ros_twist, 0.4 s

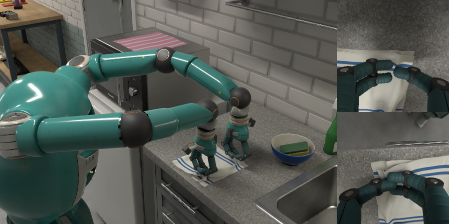R 519 16 25, -2 2 -100, -71 70 2, 0, tips 0 -3 128, 12 0 130, -12 1 130. L 624 118 26, 0 1 -100, 72 -70 0, 0, tips 0 10 129, 12 -8 130, -12 -8 130. Camera 600 -1042 805, -16 87 -46, 99 17 -2

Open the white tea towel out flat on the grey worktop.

right_twist: {linear: {x: 0.000, y: 0.000, z: 0.000}, angular: {x: 0.00, y: 0.00, z: 0.00}}
right_gripper: {position: 0.000}
right_thumb: {thumb_x: 0.000, thumb_y: 0.000, thumb_z: 0.000}
right_index: {index_x: 0.000, index_y: 0.000, index_z: 0.000}
right_middle: {middle_x: 0.000, middle_y: 0.000, middle_z: 0.000}
left_twist: {linear: {x: 0.005, y: -0.003, z: -0.010}, angular: {x: 0.00, y: 0.00, z: 0.00}}
left_gripper: {position: 0.024}
left_thumb: {thumb_x: 0.000, thumb_y: 0.009, thumb_z: -0.003}
left_index: {index_x: 0.000, index_y: -0.013, index_z: -0.001}
left_middle: {middle_x: 0.000, middle_y: -0.013, middle_z: 0.002}
